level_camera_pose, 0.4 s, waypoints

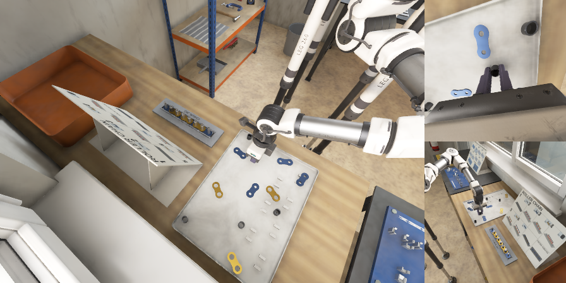R 159 652 322, 0 100 0, 57 0 82, 18. Base. Camera 1473, 0 86 51, 100 0 0
R540663330500600500557500582018 B500500500

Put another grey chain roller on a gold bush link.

R535652333500600500557500582000
